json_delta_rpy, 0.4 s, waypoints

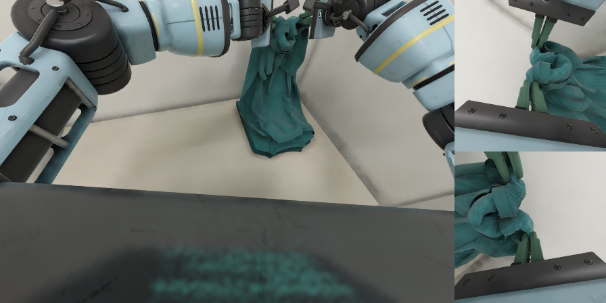R 788 -202 1185, 87 30 -38, 36 14 92, 4. L 749 -96 1185, 86 -43 -28, -36 -13 -92, 6. Base. Camera 141 4 1374, 53 4 -85, 7 -100 0

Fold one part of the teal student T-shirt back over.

{"right": {"position": {"x": 32.0, "y": 11.1, "z": -42.0}, "rotation": {"roll": 2.3, "pitch": -6.0, "yaw": 0.0}, "grip": 0.00}, "left": {"position": {"x": 31.9, "y": 10.6, "z": -41.9}, "rotation": {"roll": 2.0, "pitch": -6.2, "yaw": -0.2}}, "base": {"forward": 0.2, "left": -0.2, "turn_left": 0.0}}
